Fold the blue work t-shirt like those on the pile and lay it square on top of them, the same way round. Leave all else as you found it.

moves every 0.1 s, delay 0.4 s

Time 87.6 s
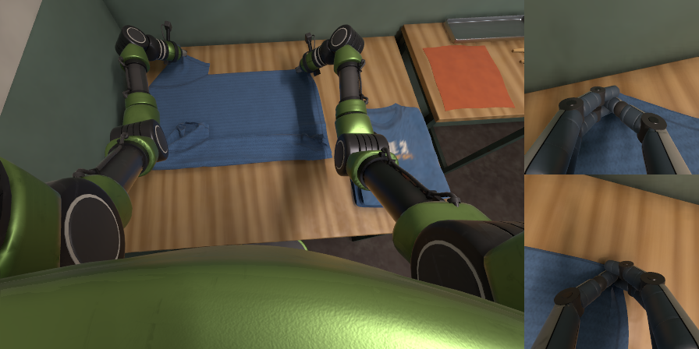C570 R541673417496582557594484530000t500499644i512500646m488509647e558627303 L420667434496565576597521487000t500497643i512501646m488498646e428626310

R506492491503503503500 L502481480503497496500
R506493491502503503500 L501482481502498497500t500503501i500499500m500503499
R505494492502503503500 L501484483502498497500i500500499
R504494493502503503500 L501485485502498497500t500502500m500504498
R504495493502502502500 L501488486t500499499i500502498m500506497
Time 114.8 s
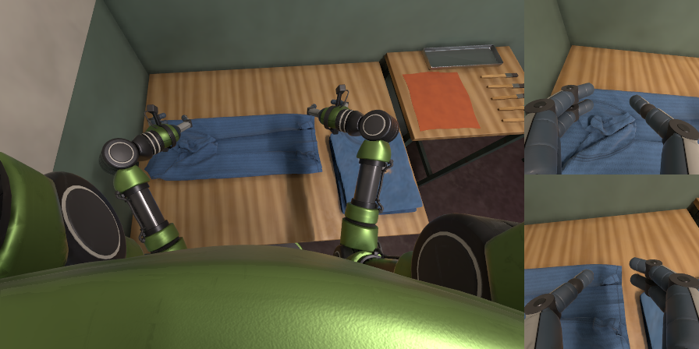C570 R550659364495564576600500507045t500468646i512530647m488531646e556650242 L432657351495557582600500506045t500532646i512470647m488470647e455648231

hold
hold
R500502495498500500500t500495500i500505500m500505500 L507501502499500500500t500505500i500495500m500495500
R501506490496501500500t500494500i500506500 L515504506498501500500t500506500i500494500m500494500
R501509487495501500500m500505500 L522506509497501500500
R501510485495501500500 L526507510496501500500
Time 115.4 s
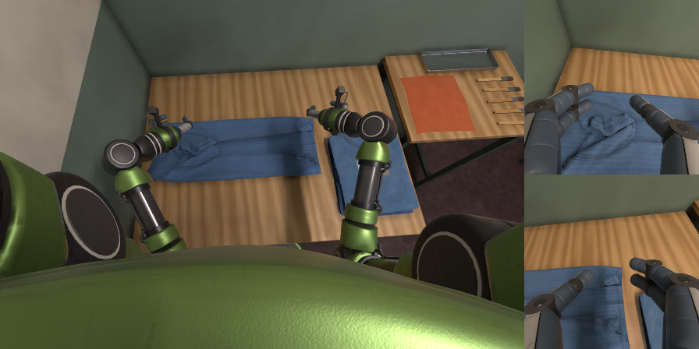C570 R550660364495564576600500507045t500468646i512530647m488531646e556651242 L432658351495557582600500506045t500532646i512470647m488470647e455649230

R501511484494501500500 L529508511496501500500
R501512483493502500500 L532509512496502500500i500499500
R501514482492502500500 L533510513496502500500
R501514482492502500500 L535510513495502500500
R501514482492502500500 L536511514495502500500
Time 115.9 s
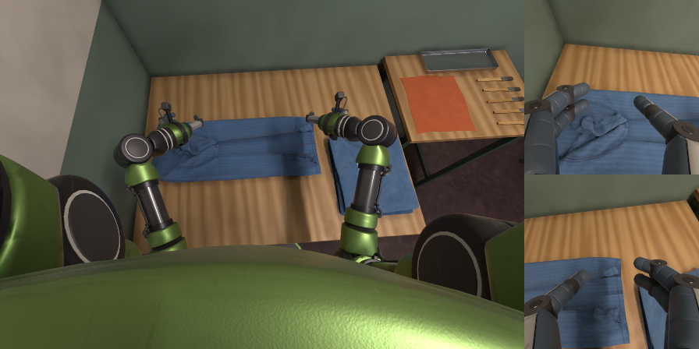C570 R550664358496570572600500505056t500463646i512536647m488536646e555651238 L441661355496561579600500505056t500537645i512464647m488464647e451650231

R501515482491502500500 L538511515495502500500
R501516482490502500500 L539511515495503499500
R500516482490502500500 L540511514494503499500
R500517483490502500500 L540512513494502500500
R499517484490502500500 L541513513494502500500
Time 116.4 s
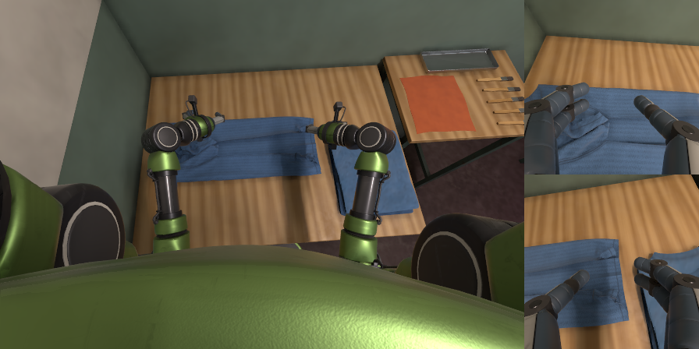C570 R551671350498578562600501502057t500463646i512536647m488536646e555651234 L457667362497567574600501503056t500537645i512464647m488464647e446651237

R500517486490502500500 L542515513494502500500
R500516487490502500500 L543517514494503499500
R500516489490502500500 L544518515494503499500
R500516491490502500500 L545518514494503500500
R500517493491500500500 L546517513495503501500
